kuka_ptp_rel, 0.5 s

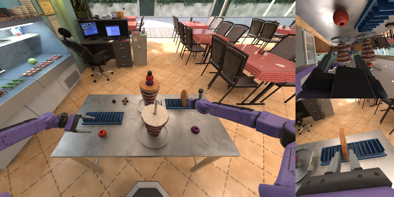R joints 100 55 53 92 18 33 78, 687 -333 150, 82 1 -57, 1 -100 0, 28. L joints 127 78 20 88 14 -77 66, 458 361 160, 16 -88 -45, 96 2 29, 72. Torso joints 779. Base. Head 0 45. Camera 131 1 718, 71 0 -70, 0 -100 0

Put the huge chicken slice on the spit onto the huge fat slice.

R: PTP_REL {A1 0.04, A2 0.06, A3 0.00, A4 0.10, A5 -0.05, A6 0.07, A7 -0.02}
L: PTP_REL {A1 -9.58, A2 -7.82, A3 -0.97, A4 -11.22, A5 8.08, A6 -6.48, A7 8.13}
L: GRIP(76.3)
